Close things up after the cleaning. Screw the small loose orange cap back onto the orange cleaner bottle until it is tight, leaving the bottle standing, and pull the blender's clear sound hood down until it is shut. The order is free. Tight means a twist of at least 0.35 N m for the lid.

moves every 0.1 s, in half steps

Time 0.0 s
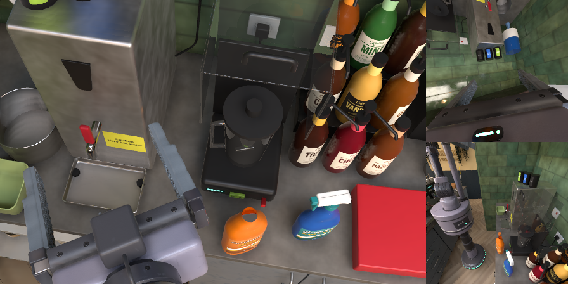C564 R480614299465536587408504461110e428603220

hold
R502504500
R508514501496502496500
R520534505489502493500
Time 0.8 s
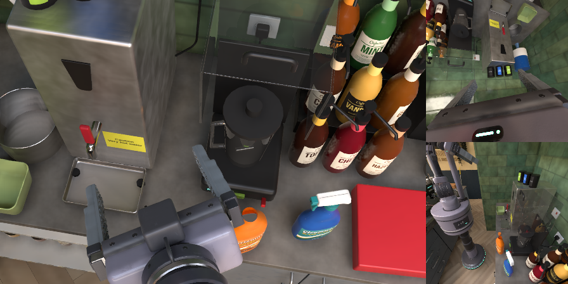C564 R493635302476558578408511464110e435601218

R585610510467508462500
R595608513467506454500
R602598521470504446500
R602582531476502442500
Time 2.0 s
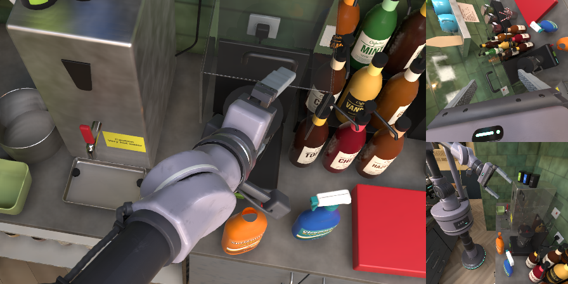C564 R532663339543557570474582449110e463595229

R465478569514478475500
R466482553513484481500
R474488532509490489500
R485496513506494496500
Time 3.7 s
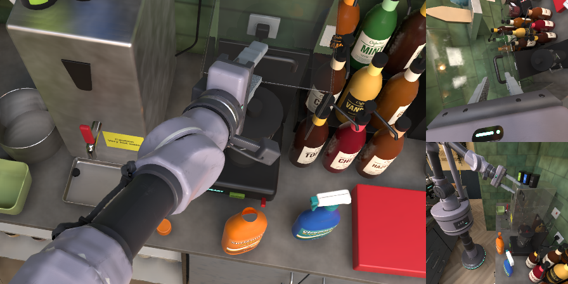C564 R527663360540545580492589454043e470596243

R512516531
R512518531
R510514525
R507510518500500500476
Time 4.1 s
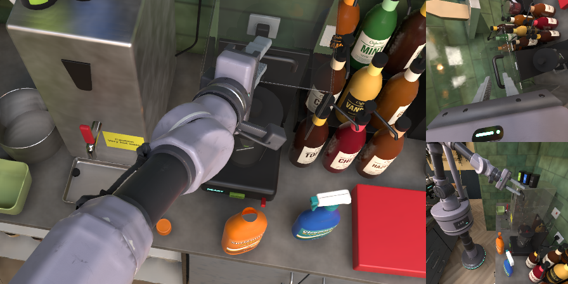C564 R530667368539545580492589454032e473598250

R507508510
R505506508502500498500
hold
R505506508
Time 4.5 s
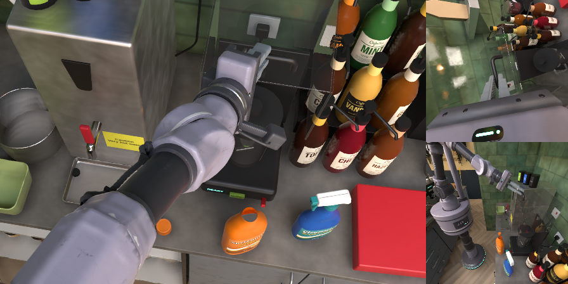C564 R530668368539545581492589455010e474599251

R504512502
R503522492498500498500
R500544474496500498500
R497562460494500498500
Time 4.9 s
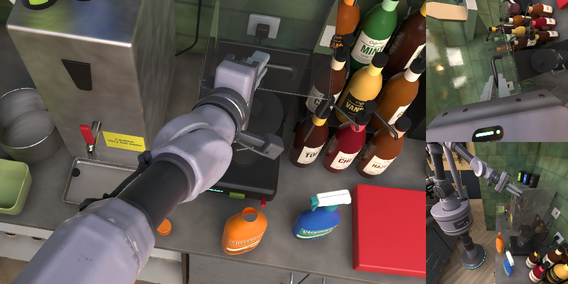C564 R530672364539544580492589455010e474598250

R497578452492502499500
R496590450490502499500
R497600454490502499500
R497604460492502499500
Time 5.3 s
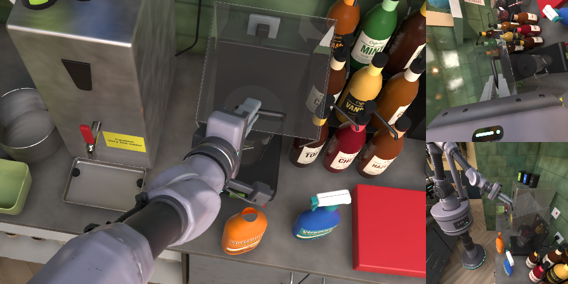C564 R528686353541547578492587451010e475599251

R500606466492500499500
R500606474490500501500
R501608482490500501500
R501610488490500501500
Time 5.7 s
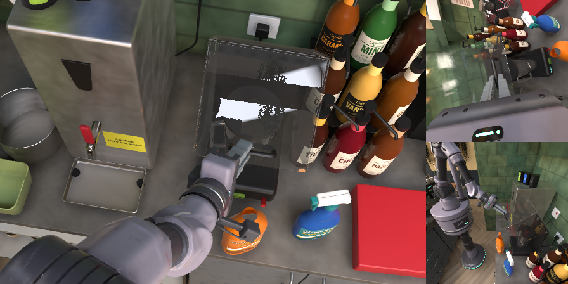C564 R527711344541552575491584446010e482604263

R502610496490500501500
R504610502490498503500
R505608510492498503500
R505606516494498502500
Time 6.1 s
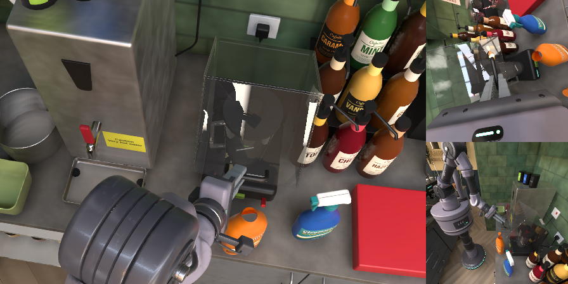C564 R527734343540557572491581441010e492618280

R506604524494498502500
R508600529494498504500
R508592533494498504500
R509582535
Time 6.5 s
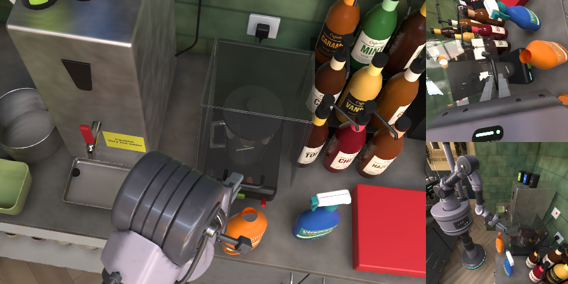C564 R527754348538559571491579439010e498636294

R506566532
R506552528498498504500
R506538522
R505526514
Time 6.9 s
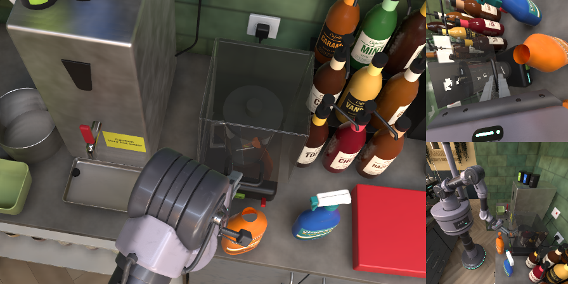C564 R528768354537560571491578438010e500648300

R503516510
R503512508
R502510506
R502508506
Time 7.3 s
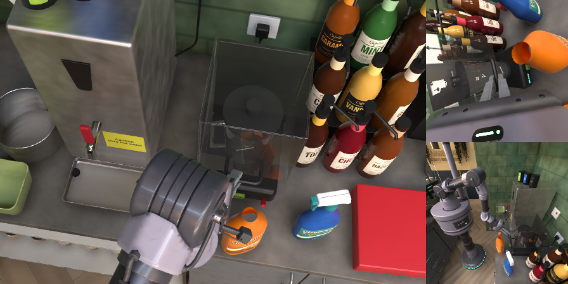C564 R529771357537560571491578438010e500651301

R502508506500500502500
R502508506
R502508506
R502508506
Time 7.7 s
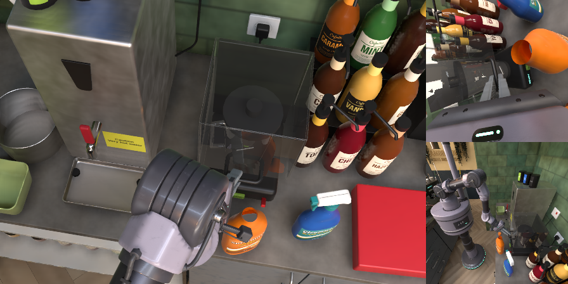C564 R529773358537560571491578438010e500653302

hold
R502506504
hold
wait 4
R502502502500500500500
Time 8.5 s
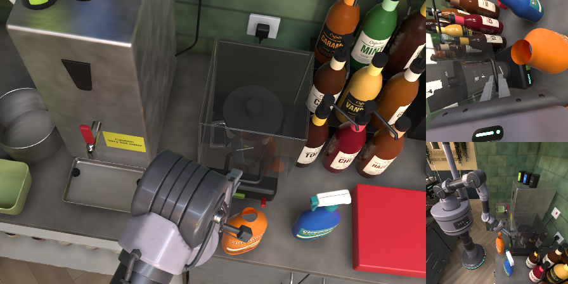C564 R529773358536560571491578438010e500653302

hold
hold
hold
R500500500
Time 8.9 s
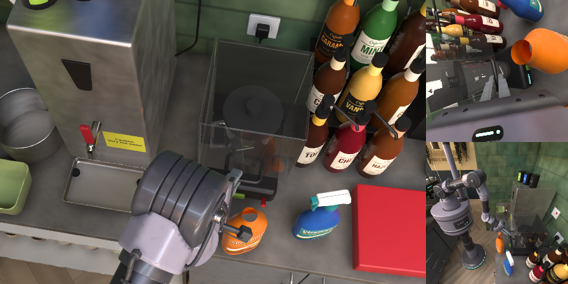C564 R529773358537560571491578438010e500653302

hold
hold
hold
R500500500500500500521
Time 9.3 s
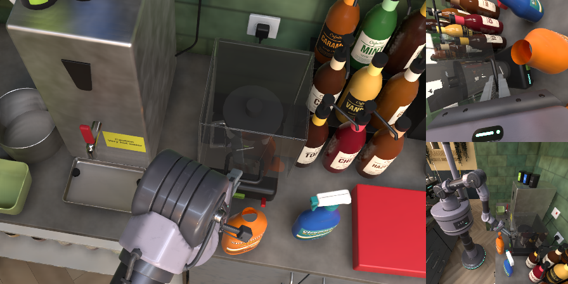C564 R529773358537560571491578438010e500653302

hold
hold
hold
hold
